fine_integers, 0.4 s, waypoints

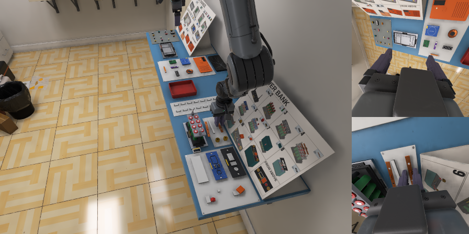R 184 -249 847, 0 0 -100, 94 -35 0, 16. L 324 329 1114, 20 30 -93, -41 -84 -35, 94. Base. Camera -364 -709 1622, 37 57 -73, 83 -55 0
18421,-24902,84737,-25816,-17891,-51,1569,32446,32931,111403,-27194,6410,-1852,9400,0,0,0

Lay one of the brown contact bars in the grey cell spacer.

18452,-24897,84755,-25829,-17889,-64,0,32458,32917,111403,-27198,6409,-1856,9400,0,2,-1
